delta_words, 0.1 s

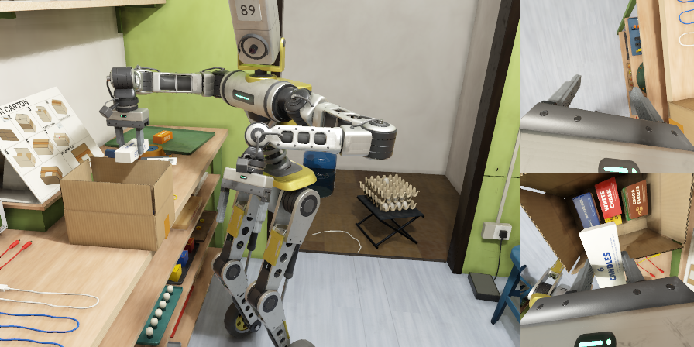R -375 425 1209, 1 100 1, -98 0 17, 48. L -44 495 898, -20 91 -37, -89 -1 47, 90. Base. Camera 675, 1 38 92, 100 -1 0

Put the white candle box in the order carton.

R right 8 down 1 near 34 ccw 2 close 6 L right 0 B500500500
